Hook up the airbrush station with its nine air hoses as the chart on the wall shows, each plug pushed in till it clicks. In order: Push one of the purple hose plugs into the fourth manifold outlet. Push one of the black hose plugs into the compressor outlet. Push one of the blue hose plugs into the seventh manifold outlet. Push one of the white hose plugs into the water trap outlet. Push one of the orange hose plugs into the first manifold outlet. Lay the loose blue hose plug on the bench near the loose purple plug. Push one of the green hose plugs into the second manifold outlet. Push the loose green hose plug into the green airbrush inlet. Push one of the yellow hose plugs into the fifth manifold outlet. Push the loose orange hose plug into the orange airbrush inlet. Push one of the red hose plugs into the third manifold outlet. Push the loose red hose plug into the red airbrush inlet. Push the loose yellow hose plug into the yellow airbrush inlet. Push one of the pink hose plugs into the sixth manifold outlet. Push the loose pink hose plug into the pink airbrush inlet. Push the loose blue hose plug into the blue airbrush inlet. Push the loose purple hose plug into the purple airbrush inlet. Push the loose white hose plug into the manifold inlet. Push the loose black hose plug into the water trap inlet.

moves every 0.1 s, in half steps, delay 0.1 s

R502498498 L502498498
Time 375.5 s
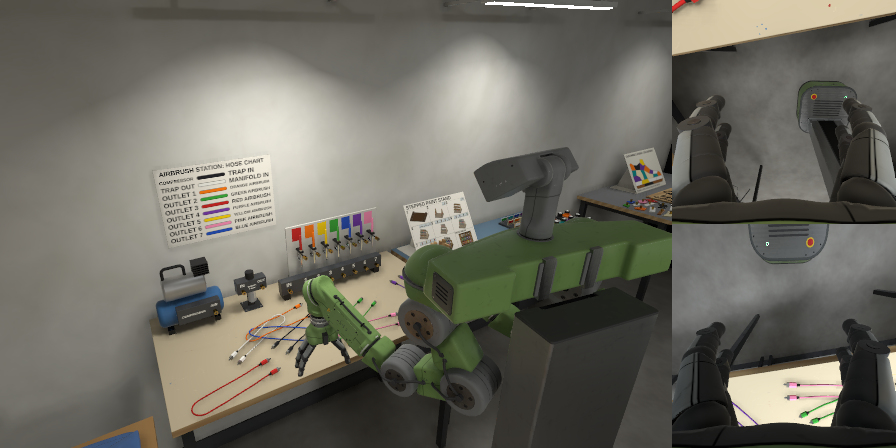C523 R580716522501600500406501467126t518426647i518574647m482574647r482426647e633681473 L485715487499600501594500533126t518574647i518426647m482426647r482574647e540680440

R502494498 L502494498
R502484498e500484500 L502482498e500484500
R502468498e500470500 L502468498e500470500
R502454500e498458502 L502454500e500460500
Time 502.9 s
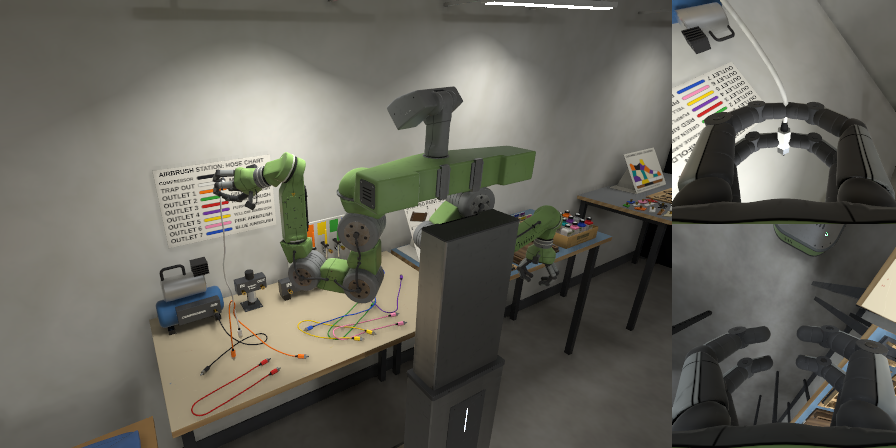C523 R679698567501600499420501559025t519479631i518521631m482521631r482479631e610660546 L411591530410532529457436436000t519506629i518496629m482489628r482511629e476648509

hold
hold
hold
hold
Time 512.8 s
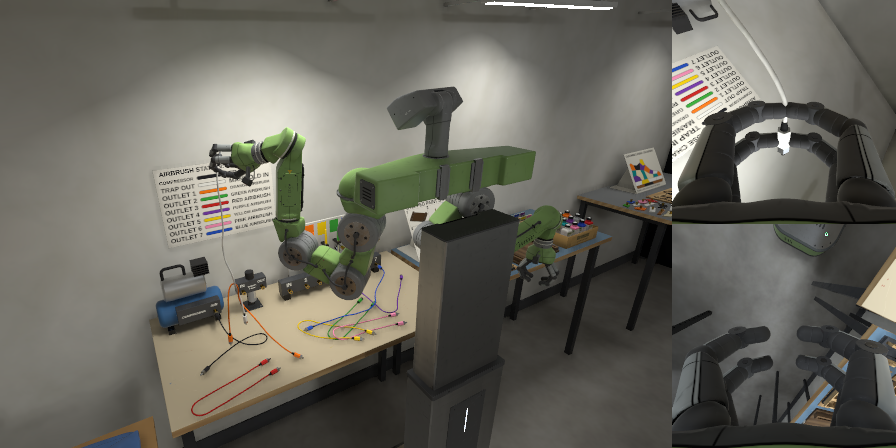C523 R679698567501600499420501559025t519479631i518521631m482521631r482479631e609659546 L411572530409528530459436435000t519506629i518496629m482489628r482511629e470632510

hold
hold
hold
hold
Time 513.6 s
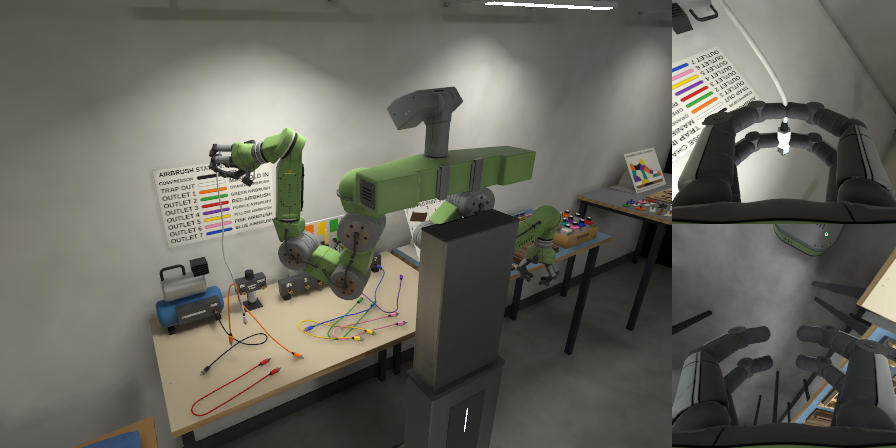C523 R679698567501600499420501559025t519479631i518521631m482521631r482479631e609659546 L411572530409528530459436435000t519506629i518496629m482489628r482511629e470632510

hold
hold
hold
hold
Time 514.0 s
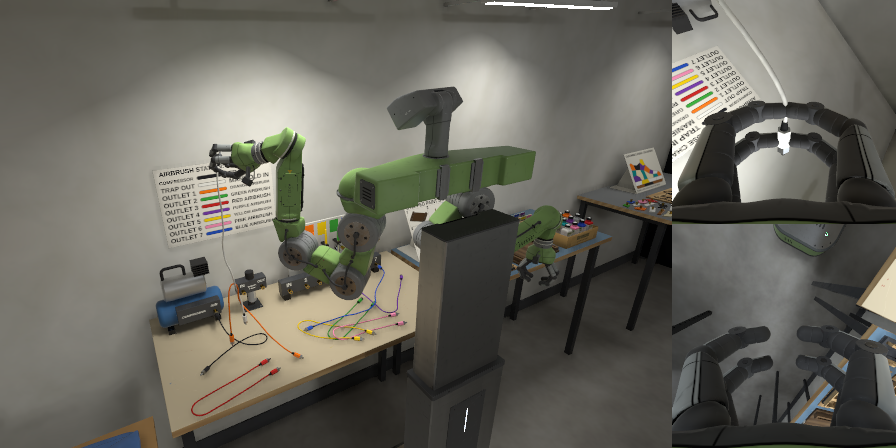C523 R679698567501600499420501559025t519479631i518521631m482521631r482479631e609659546 L411572530409528530459436435000t519506629i518496629m482489628r482511629e470632510

hold
hold
L506506506502502498500
L512514516504504498500
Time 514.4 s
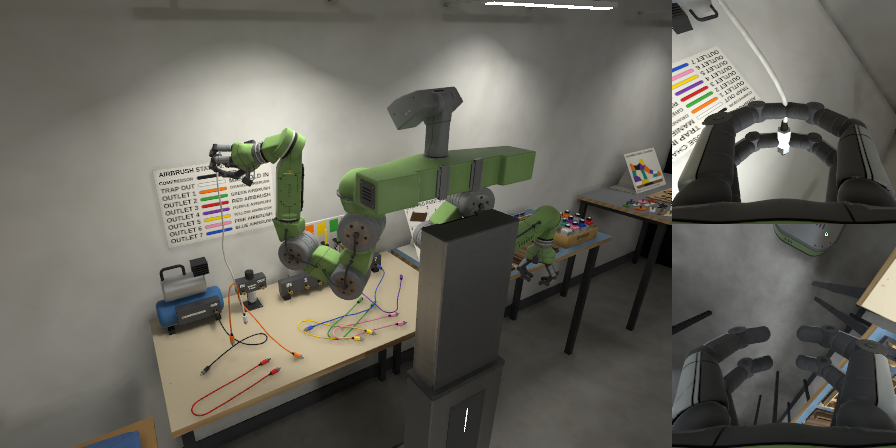C523 R679698567501600499420501559025t519479631i518521631m482521631r482479631e609659546 L411572530409529530459436435000t519506629i518496629m482489628r482511629e470632511

L519522530508506498500
L527532545512510496500
L531538553514512492500
L531542557514514492500
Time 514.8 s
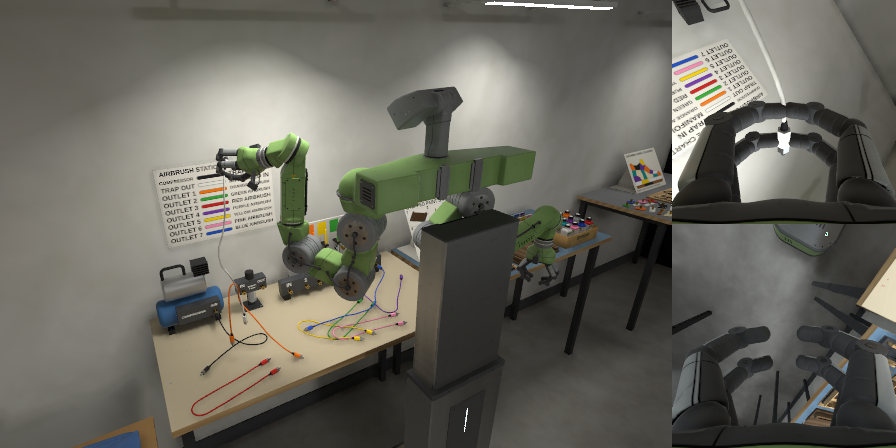C523 R679698567501600499420501559025t519479631i518521631m482521631r482479631e609659546 L415577537411528535455440434000t519506629i518496629m482489628r482511629e473637513

L531542557516514492500
L531540555514512490500
L529540555512512488500
L529540557512514486500
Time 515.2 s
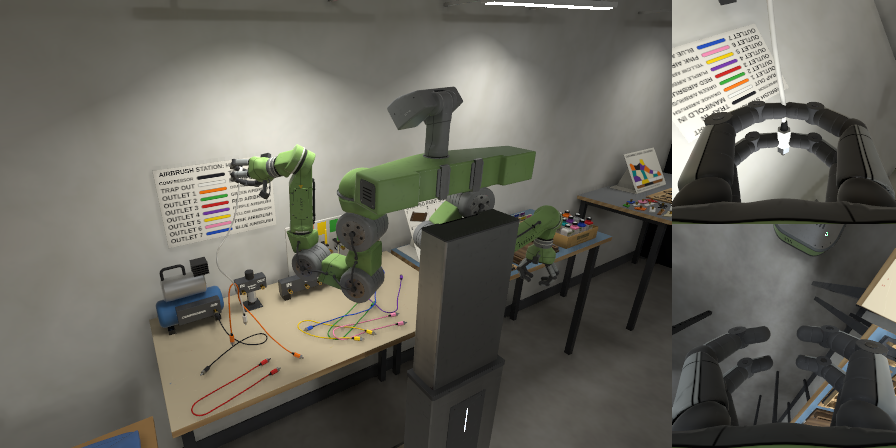C523 R679698567501600499420501559025t519479631i518521631m482521631r482479631e609659546 L422586549416529546446451432000t519506629i518496629m482489628r482511629e479646517

L529538553508514482500e520516512
L527534549502512480500
L521526536500508482500
L514504524500506488500
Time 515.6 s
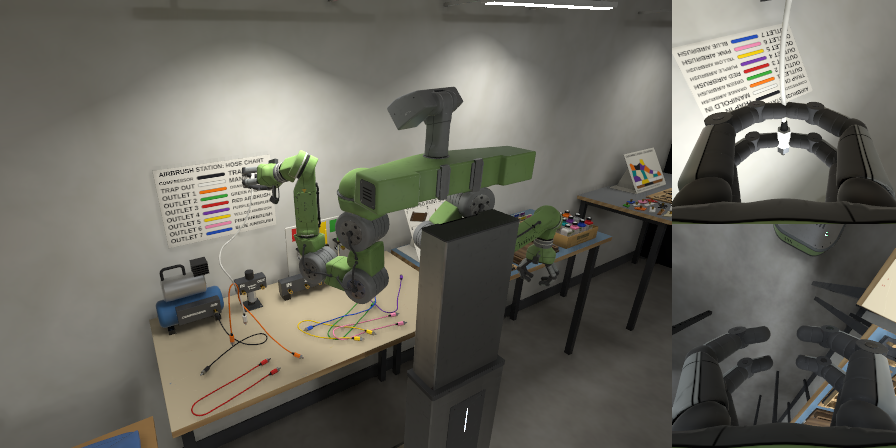C523 R679698567501600499420501559025t519479631i518521631m482521631r482479631e609659546 L428595561425535555434462435000t519506629i518496629m482489628r482511629e484649520

Re500502500 L508432510500504494500e480426522
L506380500
L504470498
L502588498
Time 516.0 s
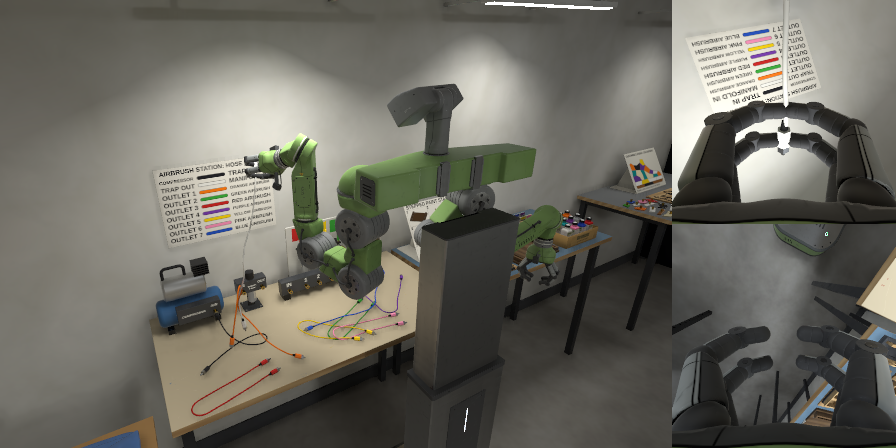C523 R679697567501600499420501559025t519479631i518521631m482521631r482479631e610659546 L430583565428540557430466437000t519506629i518496629m482489628r482511629e482635523

L500534498
L498416496
L500456496
L502578496
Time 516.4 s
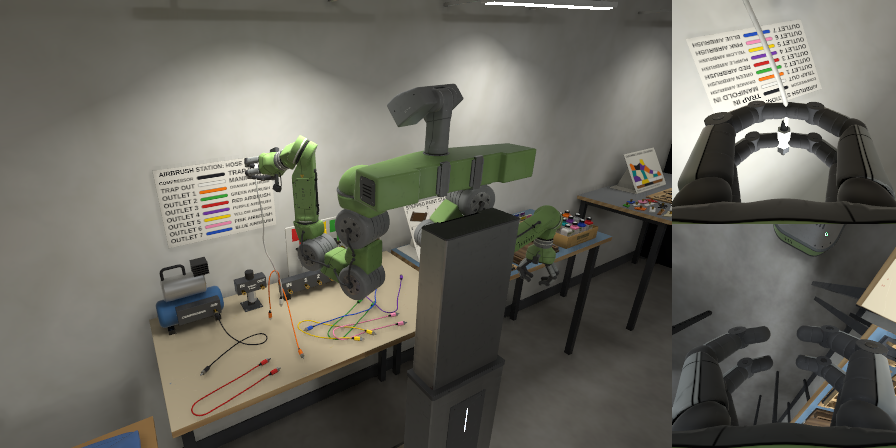C523 R679698567501600499420501559025t519479631i518521631m482521631r482479631e610660546 L430584565428540558430466437000t519506629i518496629m482489628r482511629e482636523

L502542498
L500422496
L502456494
L504574494
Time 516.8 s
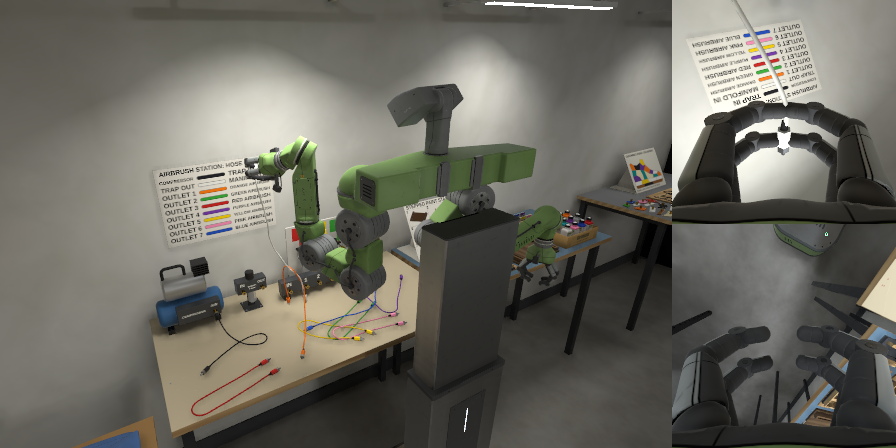C523 R679698567501600499420501559025t519479631i518521631m482521631r482479631e610660546 L430584565428540558430466437000t519506629i518496629m482489628r482511629e483636522

L502542496e486546512
L500422496
L498456498
L502582496
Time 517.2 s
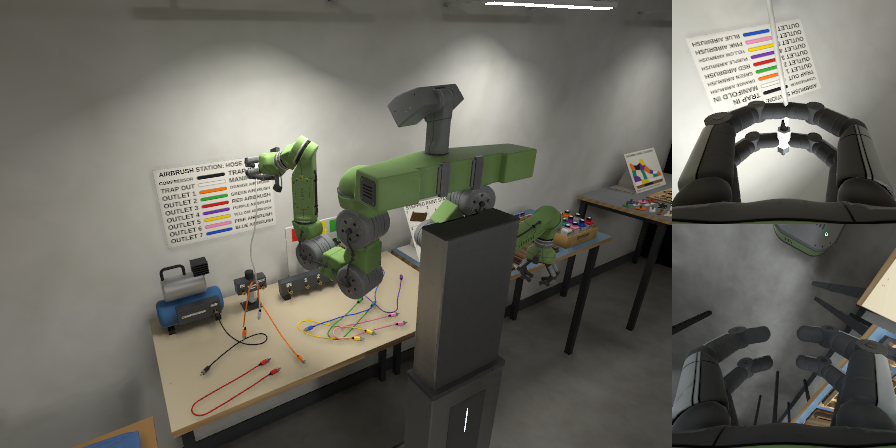C523 R679698567501600499420501559025t519479631i518521631m482521631r482479631e610660546 L430583565428539558430466437000t519506629i518496629m482489628r482511629e480636524

L502578496
L502482496
L502444498
L502470498e490470512
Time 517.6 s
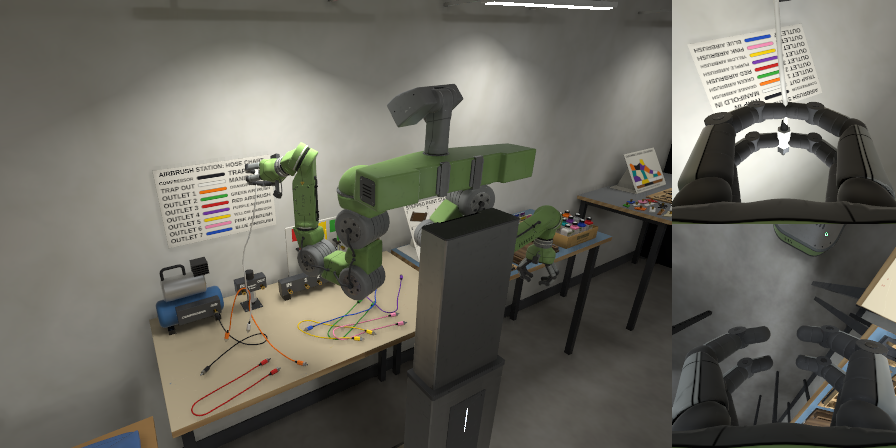C523 R679698567501600499420501559025t519479631i518521631m482521631r482479631e610660546 L430590565428539558431466437000t519506629i518496629m482489628r482511629e482643523

Le492496508
hold
hold
hold
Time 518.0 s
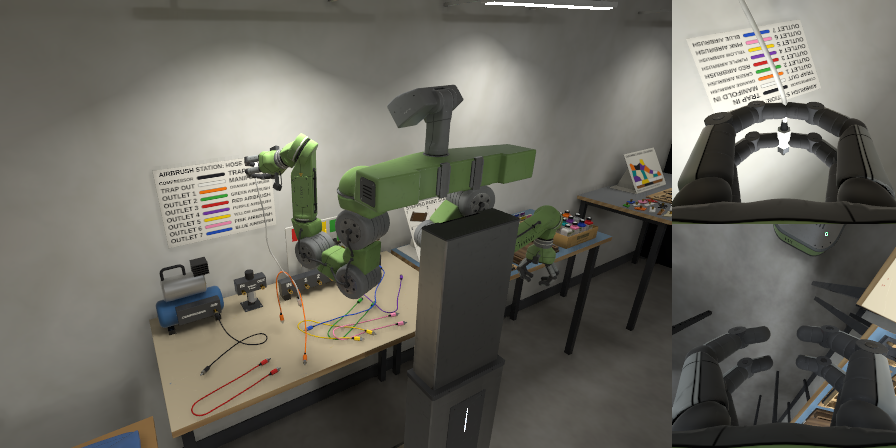C523 R679698568501600499420501559025t519479631i518521631m482521631r482479631e610660546 L430586565428540557430466437000t519506629i518496629m482489628r482511629e481639524

hold
hold
hold
hold
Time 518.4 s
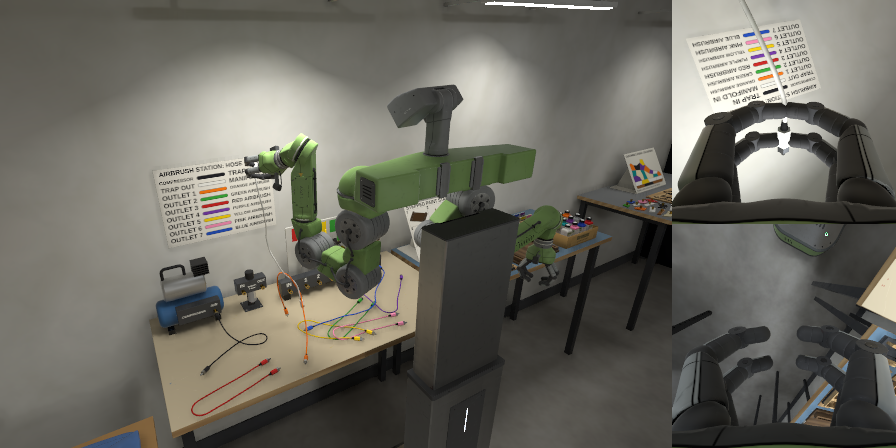C523 R679698567501600499420501559025t519479631i518521631m482521631r482479631e610660546 L430586565428540557430466437000t519506629i518496629m482489628r482511629e481639524

hold
L500498496
hold
hold
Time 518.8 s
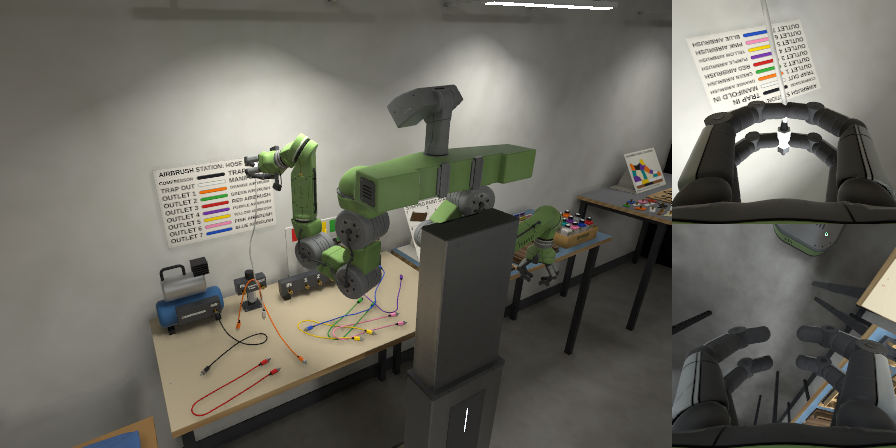C523 R679698568501600499420501559025t519479631i518521631m482521631r482479631e610660546 L430586565428540557430466437000t519506629i518496629m482489628r482511629e481639524

hold
hold
hold
hold
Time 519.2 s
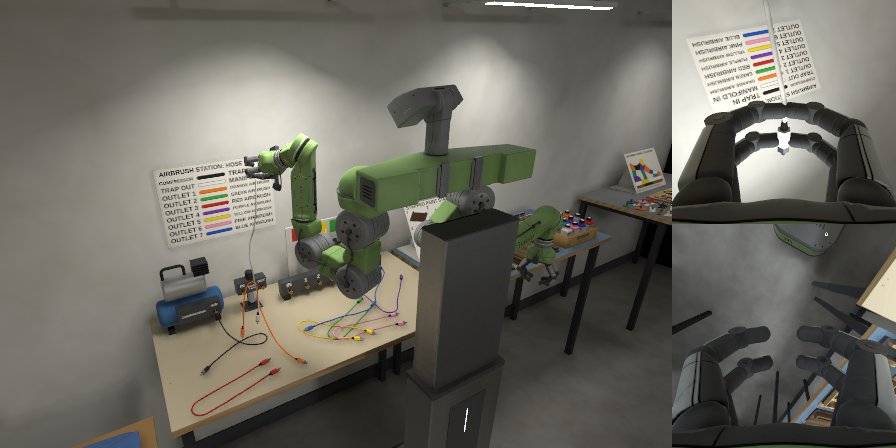C523 R679698567501600499420501559025t519479631i518521631m482521631r482479631e610660546 L430586565428540557430466437000t519506629i518496629m482489628r482511629e481639524

hold
hold
hold
hold
